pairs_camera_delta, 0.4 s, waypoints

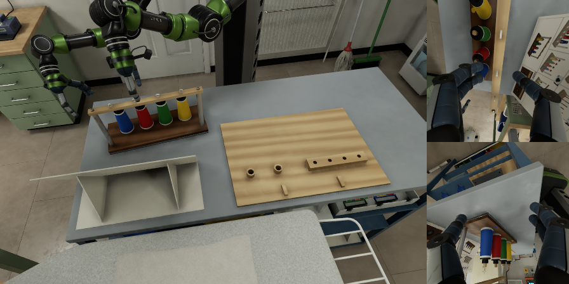R -543 -163 1047, 45 58 68, 13 -79 60, 110, tips 0 -65 146, 12 62 147, -12 63 147. L -251 -169 821, 7 58 82, 25 78 -57, 51, tips 0 35 145, 12 -33 146, -12 -33 147. Base. Camera 813, -4 -60 -80

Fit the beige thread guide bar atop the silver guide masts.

R: position x=+0 y=+0 z=+0 grip=+1 thumb thumb_x=+0 thumb_y=+0 thumb_z=+0 index index_x=+0 index_y=+0 index_z=+0 middle middle_x=+0 middle_y=+0 middle_z=+0 | L: position x=+3 y=-23 z=+7 rotation rx=-3.2 ry=+1.0 rz=+2.0 grip=+7 thumb thumb_x=+0 thumb_y=+3 thumb_z=+0 index index_x=+0 index_y=-4 index_z=+0 middle middle_x=+0 middle_y=-3 middle_z=+0 | base forward=+0 left=+0 turn_left=+0.0
